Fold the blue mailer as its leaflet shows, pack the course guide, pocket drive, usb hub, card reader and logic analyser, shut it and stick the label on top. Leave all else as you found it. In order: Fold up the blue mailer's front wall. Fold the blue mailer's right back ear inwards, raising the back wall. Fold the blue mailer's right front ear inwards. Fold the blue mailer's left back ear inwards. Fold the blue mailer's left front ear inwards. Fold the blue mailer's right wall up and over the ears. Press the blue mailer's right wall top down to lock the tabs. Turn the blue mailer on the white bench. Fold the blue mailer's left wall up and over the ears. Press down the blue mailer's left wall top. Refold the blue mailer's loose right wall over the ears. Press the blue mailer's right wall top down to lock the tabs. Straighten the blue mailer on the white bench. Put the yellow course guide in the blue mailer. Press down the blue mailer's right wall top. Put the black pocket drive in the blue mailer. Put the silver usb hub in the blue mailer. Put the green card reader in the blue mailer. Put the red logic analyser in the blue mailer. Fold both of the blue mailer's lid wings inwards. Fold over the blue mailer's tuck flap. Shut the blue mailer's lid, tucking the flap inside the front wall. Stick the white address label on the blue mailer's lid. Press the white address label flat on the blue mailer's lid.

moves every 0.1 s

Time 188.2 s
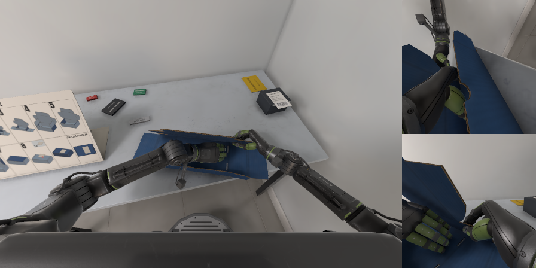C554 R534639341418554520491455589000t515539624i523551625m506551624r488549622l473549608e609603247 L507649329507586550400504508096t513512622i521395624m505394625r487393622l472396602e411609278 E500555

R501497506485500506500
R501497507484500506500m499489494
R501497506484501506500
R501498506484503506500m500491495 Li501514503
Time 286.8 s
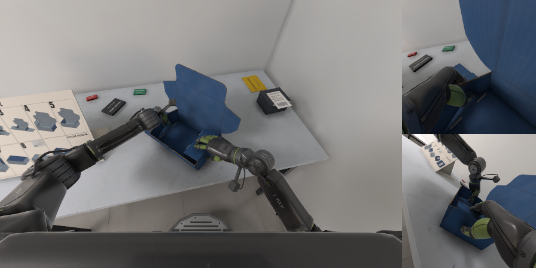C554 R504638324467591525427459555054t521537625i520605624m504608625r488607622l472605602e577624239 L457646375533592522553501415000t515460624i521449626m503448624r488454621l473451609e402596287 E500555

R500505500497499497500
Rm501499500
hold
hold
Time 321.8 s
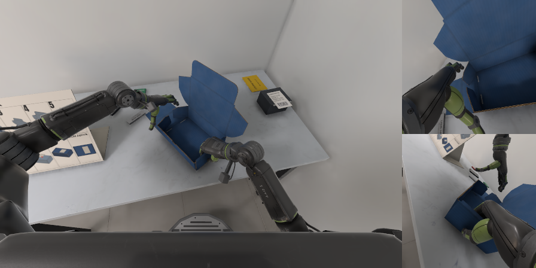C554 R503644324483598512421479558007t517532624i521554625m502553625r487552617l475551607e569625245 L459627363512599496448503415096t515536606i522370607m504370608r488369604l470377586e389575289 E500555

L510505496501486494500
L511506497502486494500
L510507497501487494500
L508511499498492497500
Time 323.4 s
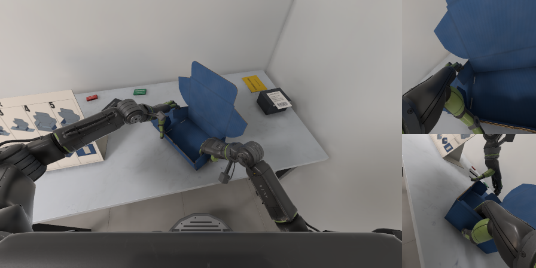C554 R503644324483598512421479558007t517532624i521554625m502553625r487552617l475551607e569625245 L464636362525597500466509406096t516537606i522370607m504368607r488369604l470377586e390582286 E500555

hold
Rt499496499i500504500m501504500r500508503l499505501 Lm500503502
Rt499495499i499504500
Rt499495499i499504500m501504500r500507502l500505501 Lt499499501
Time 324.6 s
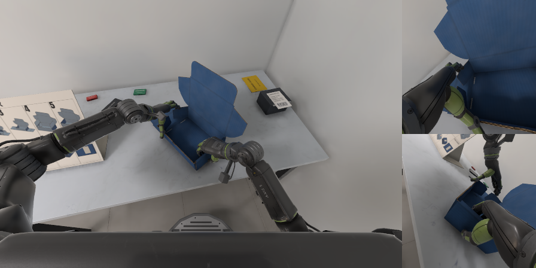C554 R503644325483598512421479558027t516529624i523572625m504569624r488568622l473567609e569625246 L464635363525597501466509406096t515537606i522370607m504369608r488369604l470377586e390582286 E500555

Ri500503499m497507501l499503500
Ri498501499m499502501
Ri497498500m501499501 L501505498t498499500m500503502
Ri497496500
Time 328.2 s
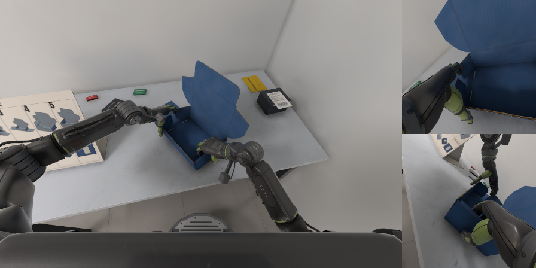C554 R503644324483598512421479558031t515526624i522573625m504571625r488568622l472570609e569625245 L463638361523597497466505406096t493509620i522370607m503378612r488369604l470376585e389582286 E500555

Rt499500499i502496499 Lt505506500
Rt500504499i501495500
Rt501508498i499496500
Rt501512498i497496501 Lt500499500
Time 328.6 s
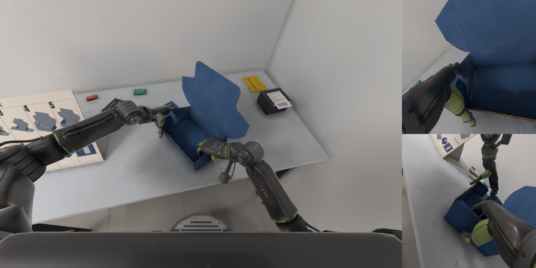C554 R503644324483598512421479558028t515528623i522570625m504571625r488568622l472570609e569625245 L463638361523597497466505406096t497513620i522370607m503378612r488369604l470376585e389582286 E500555

Rt502513497i497499501
Rt502513497i497500500
Rt502509497i498501499 Lt501500500
Rt501504498i500503499
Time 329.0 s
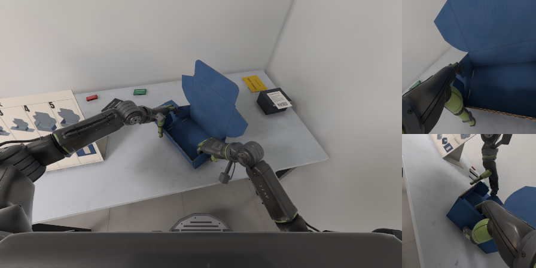C554 R503644324483598512421479558020t516538621i519573625m504571625r488568622l472570609e569625245 L463638361523597497466505406096t497512620i522370607m503378612r488369604l470376585e389582286 E500555

hold
hold
Rt498490503i502494500
Rt498486503i502493499 L500498498t507511497m501492496
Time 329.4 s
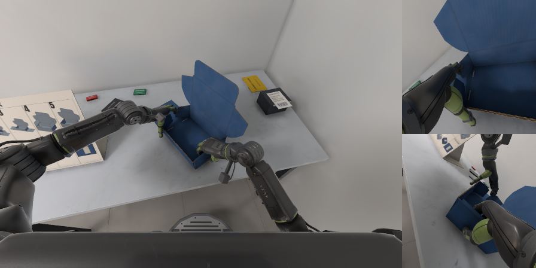C554 R503644324483598512421479558025t515532622i521573625m504571625r488568622l472570609e569625245 L463638361523597497466505406096t498513619i522370607m503378612r488369604l470376585e389582286 E500555

Rt497485503i502492499 L499492498t515523488
Rt499495501i501492499 L499485499499500500500
Rt500503500i501495499 L503482504499503496500t508512491
Rt502510499i499500500 L506485509498506493500t504504496
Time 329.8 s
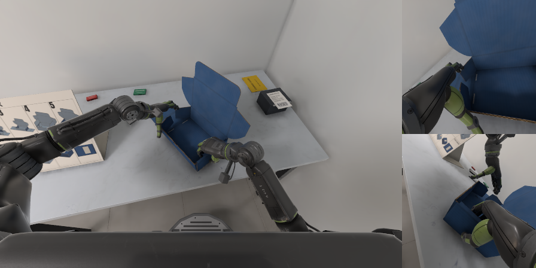C554 R503644324483598512421479558030t514524624i523567624m504571625r488568622l472570609e569625245 L463633362527596495463505407096t513535608i522370607m504370609r488369604l470376585e389580286 E500555

Rt502513498i498505500 L506491508498507492500t503502498
Rt502514498i498507501 L503495506499506492500
Rt502511498i497507500 L501498504498504494500
Rt501506498i498503500 L501500502497502496500
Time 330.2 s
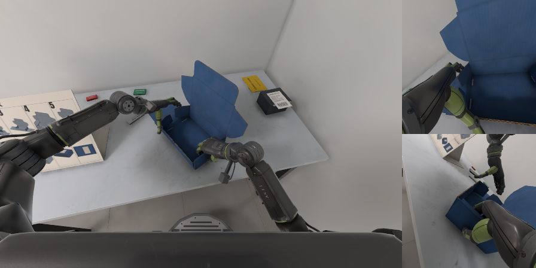C554 R503644324483598512421479558024t516535623i519576625m504572626r488568622l472570609e569625245 L464632364535593489457506410096t515536606i522370607m504370609r488369604l470376585e390579288 E500555

Rt500498500i500497500
L501500499
hold
Rt499496500i502493499
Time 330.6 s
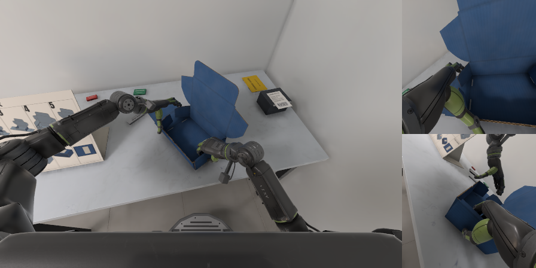C554 R503644324483598512421479558026t516532623i520574625m504572625r488568622l472570609e569625245 L465632364536592488457506410096t515536606i522370607m504370609r488369604l470376585e391580288 E500555

Rt499493500i502491499
Rt499493500
Rt499494499i501494498
Rt499500499i500498499 L501499499
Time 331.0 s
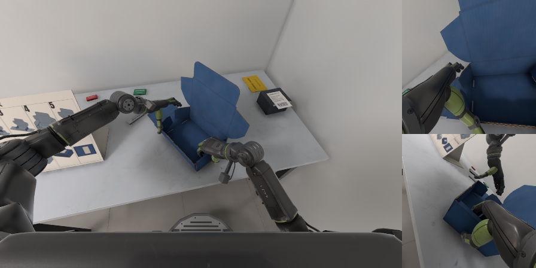C554 R503644324483598512421479558030t515524623i522566624m504571625r488568622l472570609e569625245 L465632364536592488457506410096t515536606i522370607m504370609r488369604l470376585e391580288 E500555

Rt500507499i499503500
hold
hold
hold
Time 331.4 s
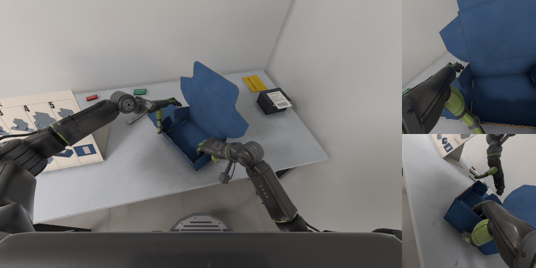C554 R503644324483598512421479558028t515528623i521571625m504571625r488568622l472570609e569625245 L465632364536592488457506410096t515536606i522370607m504370609r488369604l470376585e391580288 E500555

L504502499498498493500
L508504499497495486500
L507506499497495486500
L504506499498496491500
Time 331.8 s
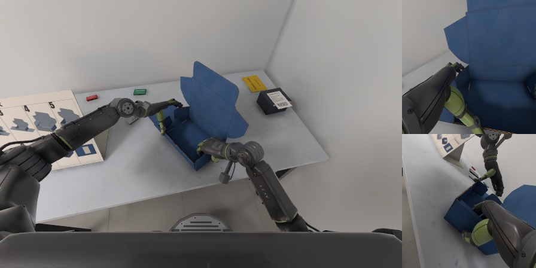C554 R503644324483598512421479558028t515529623i521571625m504571625r488568622l472570609e569625245 L467633364551585487463509408096t516537606i522370607m504370609r488369604l470376585e391584286 E500555

L501506498499498495500
L499507496
L498507495t498499500m499500500
L498508495
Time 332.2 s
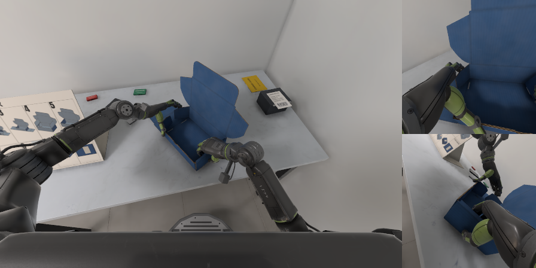C554 R503644324483598512421479558028t515529623i521571625m504571625r488568622l472570609e569625245 L467635364554583487464509407096t518537605i522370607m505369608r488369604l470376585e391585285 E500555

L498508495t496499501
L499508496
L500508496t494498501
hold
L501507497t492498500
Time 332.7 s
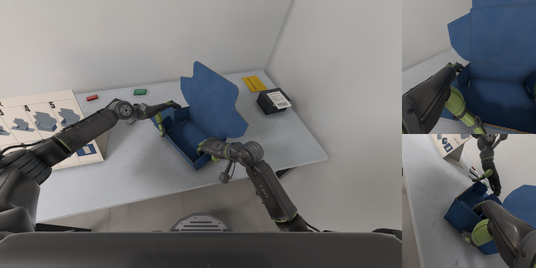C554 R503644325483598512421479558028t515529623i521571625m504571625r488568622l472570609e569625246 L466635364554583486464508407096t518537605i522370607m504369608r488369604l470376585e391585285 E500555

Lt492498501
Lt494494505i500507506m500507505r500506505l502506506
Lt497487511i500513510m500513510r500512510l502511511
Li500514510m500512510r500512510l502512511
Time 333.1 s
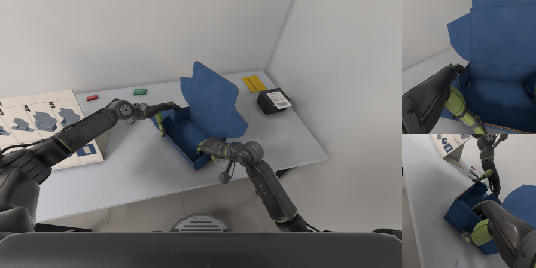C554 R503644325483598512421479558028t515529623i521571625m504571625r488568622l472570609e569625246 L466635364554583486464508407096t519534609i523377614m504378615r488378612l472386595e391585285 E500555

Lt496495505i499512508m500506505r500512509l500512509
Lt495500499i498501500m500497497r500503502l499497497
Lt495498500i498501499m500496496
Lt495497501
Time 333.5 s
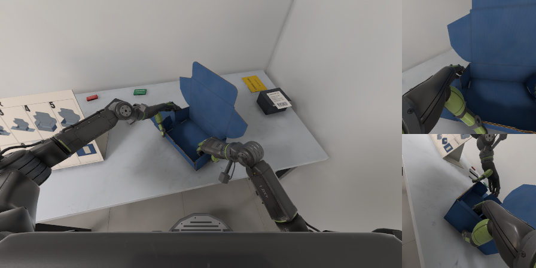C554 R503644324483598512421479558028t515529623i521571625m504571625r488568622l472570609e569625246 L466635364554583487465509407096t520535609i523379615m504378615r488383616l472389598e391586285 E500555

Lt495492506i498506504m500503502r500502501l499498499
hold
hold
Lt495494503i498507503m500502501r500502501l500501500
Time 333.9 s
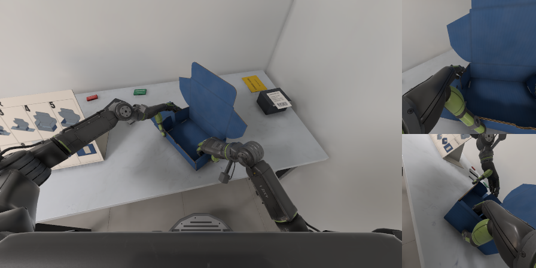C554 R503644324483598512421479558028t515529623i521571625m504571625r488568622l472570609e569625246 L466636364554583488465510407096t516528614i523379616m504380617r488385617l472389597e391586284 E500555

Lt498495503i498508504m500503502r500503502l500502501
Lt500494502i498509504m500504502r500503502l500502502
Ri500500501 Lt500496502m500503502r500503502l500502502
Lt500496502i498508504m500503502r500503502l500503502
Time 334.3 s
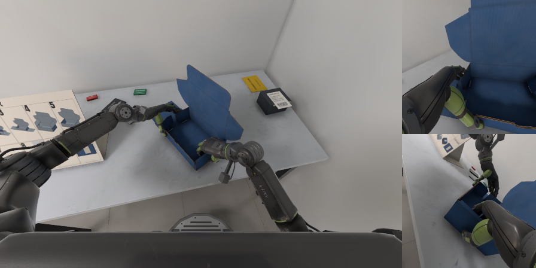C554 R503644324483598512421479558028t515529623i521572625m504571625r488568622l472570609e569625246 L466636364555583489465511407096t515522617i523383618m504384619r488389619l472391599e391586284 E500555

Li498508504
Ri500498500 Lt500497502i498508504m500502502r500502501l500502501
Ri500497499 Lt500496502i498509504m500503502r500503501l500502502
Ri500498499 Li498509504
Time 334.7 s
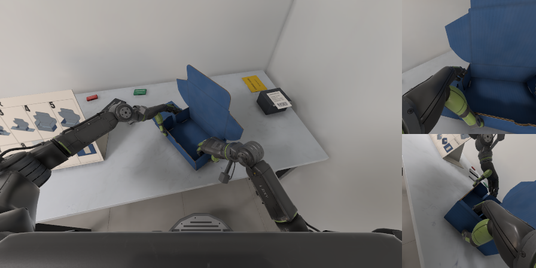C554 R503644324483598512421479558028t515529623i521571625m504571625r488568622l472570609e569625246 L466636364555583489465511407096t515519619i523385620m504388621r488392621l472394601e391586284 E500555

Lt500495502i498510504m500503502r500503501l500503502
Lm500503501r500503500
Lt500496501i497510504m500503501
Lt500496501
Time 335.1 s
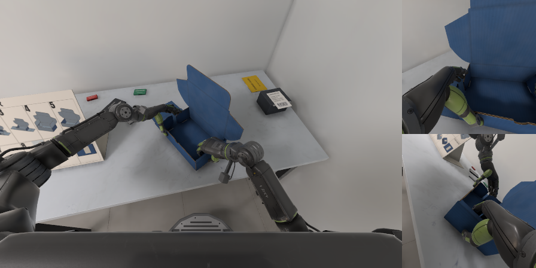C554 R503644324483598512421479558028t515529623i521572625m504571625r488568622l472570609e569625246 L466636364555583489465511407096t515518620i524386621m504391623r488396621l472397603e391586284 E500555

hold
Rt499499502i500496501m500496500r500496500
Rt499503503i501496501m499496501r499492498
Rt499504502m500492497r499492497
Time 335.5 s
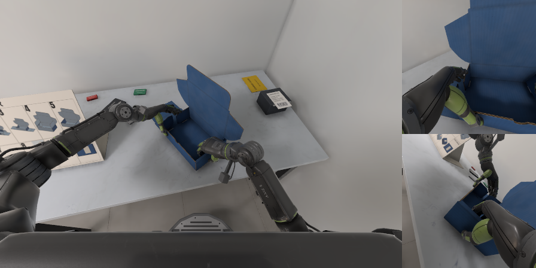C554 R503644325483598512421479558026t515528625i522570626m503568626r487562621l472570609e569625246 L466636364555583489465511407096t515517620i524387621m504392623r488396621l472397603e391586284 E500555

Rt500505500m500492497r500492497
Rm501492497r501492497
Rt500503500i500498500m501492497r501492497
Rm501492497r501492496
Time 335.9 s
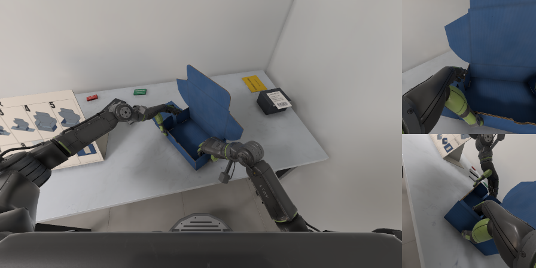C554 R503644324483598512421479558020t515529626i522567626m504560622r487555618l472570609e569625246 L466636364555583489465511407096t515517620i524387621m504392623r488396621l472397603e391586284 E500555

Rm500492496r501493496
hold
hold
hold
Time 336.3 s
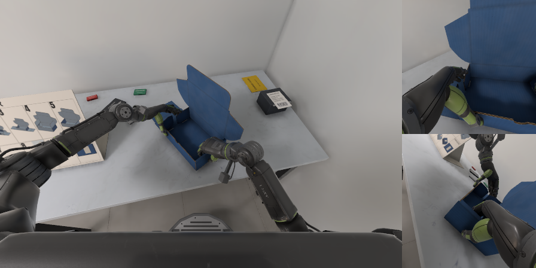C554 R503644324483598512421480558018t515529626i522567626m504556621r488552616l472570609e569625246 L466636364555583489464511407096t515517620i524387621m504392623r488396621l472397603e391586284 E500555

Rm501486491r502487491
hold
Rt500504499m501489492
Rt500508499m501494496r500494496 Lt500496501i497510504m500501501r500501500l500501501
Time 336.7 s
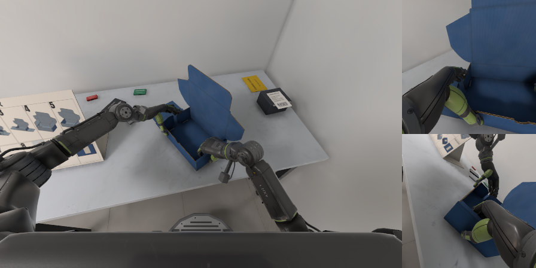C554 R503644324483598512421480558017t515526626i522567626m504549617r489546612l472570609e569625246 L466636364555583489465511407096t516517620i525387621m504392623r488396621l472397603e391586284 E500555

Rt500509498m501495496
hold
hold
Rt501517497i499494499m500490491r504492493
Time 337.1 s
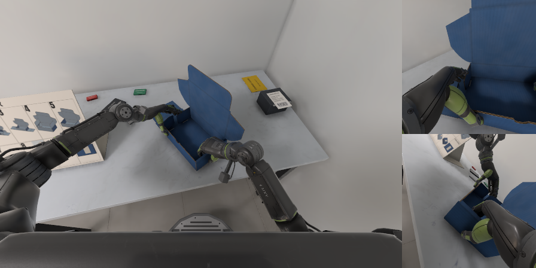C554 R503644324484598512421480558016t515527626i522567626m505549617r487545612l470569609e569625246 L466636363555583489465511407096t516516620i525388622m504392624r488397621l472399604e391586284 E500555

Rt502526495i499483495m501487490r505489490
Rt501527494i499484495m501488490
Rt501532491i499484493r504489491
Rt502536487i499485492
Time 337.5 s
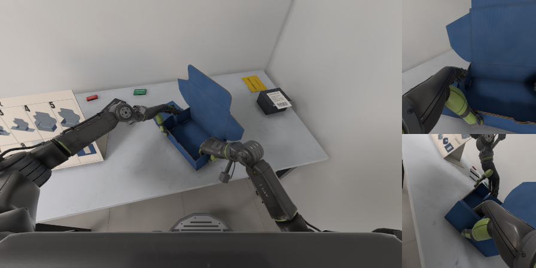C554 R503644324484598511421480558006t515529627i521552622m504548616r488545612l471570609e569625246 L466636364555583489464511407096t515516620i525388622m504392624r488397621l472399604e391586284 E500555

Rt501537486
Rt501538485i500485491
Rt500539484i502486492
hold
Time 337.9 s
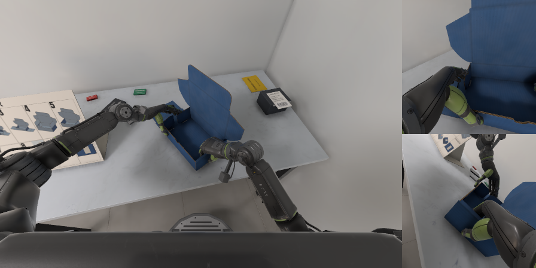C554 R504644324484598511421481558005t515530627i522551621m504548616r488544612l472570609e569625246 L466636364555583489464511407096t515516620i525388622m504392624r488397621l472399604e391586284 E500555

hold
Rt496518494
Rt497526490
Rt498532487
R501501498t500541482
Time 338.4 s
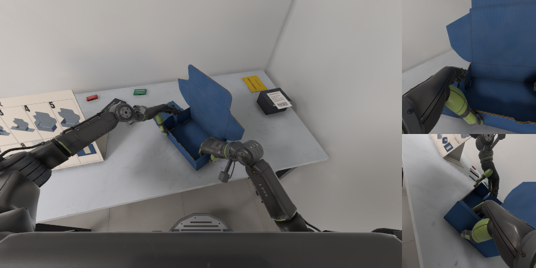C554 R503644325484598511421480558005t515527626i523549621m504546615r489543611l472570609e569625246 L466636363555583489464511407096t516516620i525388622m504392624r488397621l472399604e391586284 E500555

R501503498
R501504499t499540482i496487492
R501505499
R501505499
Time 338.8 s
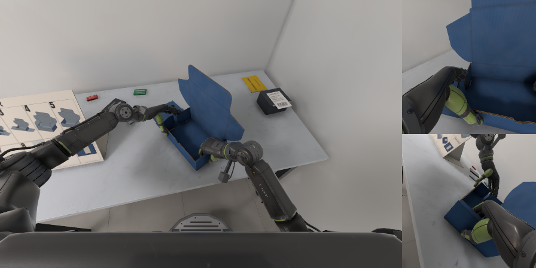C554 R503645325484598512421480558005t516528625i524549620m505546614r489543610l472570609e569625246 L466636364555583489464511407096t515515620i525388622m504392624r488397621l472399604e391586284 E500555

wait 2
Rt500500501i502508501m498514508r497514508l501507500
Rt500500501i501508500m499513507r498514508
R501505499t499500500i500508500m499515508r499515508
Rt500501499i499508499m500513503r499513504
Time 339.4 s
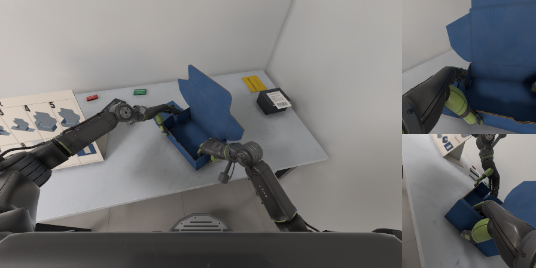C554 R503646325484598512421480558017t516526626i525557621m503559622r487556618l472577609e569625246 L466636364555583489464511407096t515515620i525388622m504392624r488397621l472399604e391586284 E500555

Ri500509499m499511501r498512502
Ri502510501m499511501r497511501
Ri507514503r497508500
hold
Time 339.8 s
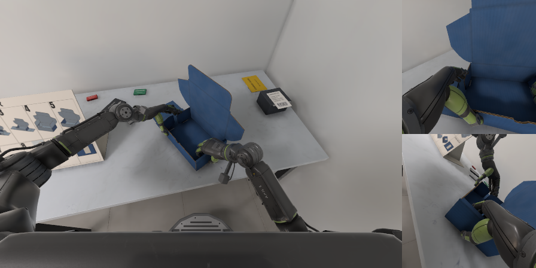C554 R504646325483598512421479558031t516526625i527571622m502573624r484570620l472577609e569625245 L466636364555583489464511407096t515515620i525388622m504392624r488397621l472399604e391586284 E500555

hold
hold
hold
R502498499500503500500
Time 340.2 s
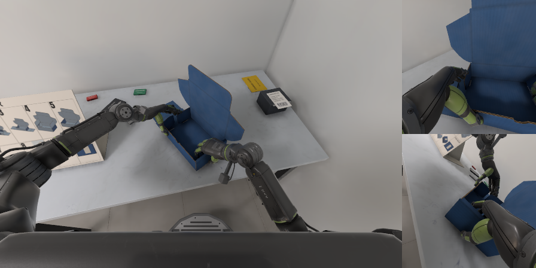C554 R504646325483598512421479558034t516526625i531577623m502574624r483572620l472577609e569625245 L466636364555583489464511407096t515515620i525388622m504392624r488397621l472399604e391586284 E500555

R503497499499507499500
R503496498499508499500i497493500
R504496498499508499500i496487499m500501499
R504496498499508499500i495487498
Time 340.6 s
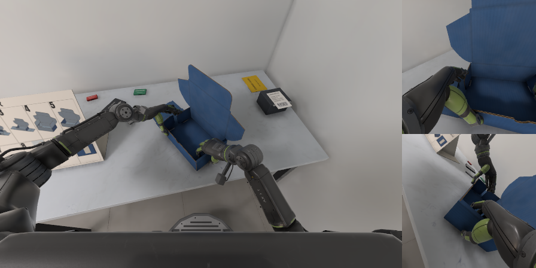C554 R505645324486598512428481567031t516527625i529573623m502574624r483572620l472577609e566626242 L466636364555583489465511407096t516515620i525388622m504392624r488397621l472399604e391586284 E500555

R504496498499508499500i496487497
R503498497499505499500i498492498 Lt499497501i496509503m500501500r500501500
Ri501499499
Ri504507500
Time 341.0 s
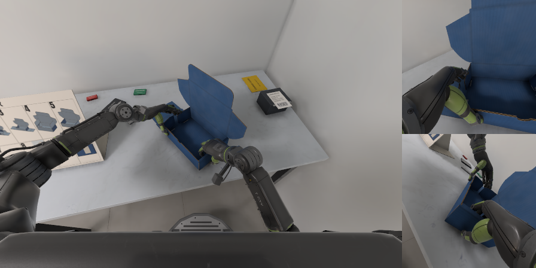C554 R506644323488599512433483572027t516528625i527565622m502575623r483572620l472577609e563627240 L466636364555583489465511407096t516514621i525389622m504393624r488397621l472399604e391586284 E500555

Ri506511501
Ri506513501
Ri504512501
Ri499502501r500499500
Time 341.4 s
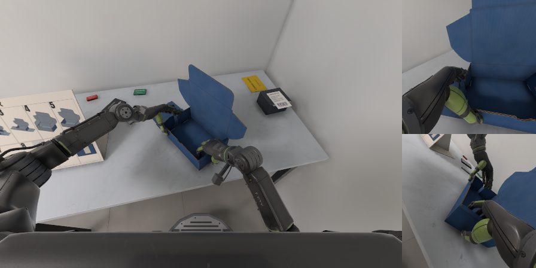C554 R506644323488599512433483572035t516528625i534580623m502575623r483573620l472577609e563627240 L466636364555583489465512407096t516514621i525389622m504393624r488397621l472399604e391586284 E500555

Rt499505499i494495501m502501502r502500501l501498500
Rt499507499i487494502m502498502r504501501l501495500
Ri490496502
Rt500504500i494497501m500496501l500495500
